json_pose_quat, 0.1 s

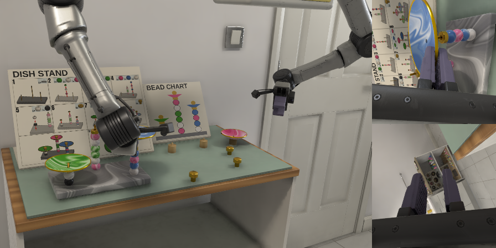R 127 -188 970, -64 63 -44, 31 -31 -90, 26. L -19 424 975, 78 -45 -44, -39 22 -90, 4. Base. Camera -898 745 1304, 84 -46 -29, -46 -88 5
{"right": {"position": [0.127, -0.188, 0.970], "rotation": [0.489, -0.782, -0.327, 0.205], "gripper": 0.026}, "left": {"position": [-0.019, 0.424, 0.975], "rotation": [0.264, -0.427, 0.735, -0.456], "gripper": 0.004}, "base": [0.000, 0.000, 0.000]}

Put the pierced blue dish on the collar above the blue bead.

{"left": {"position": [-0.019, 0.423, 0.973], "rotation": [0.264, -0.427, 0.733, -0.460], "gripper": 0.000}}
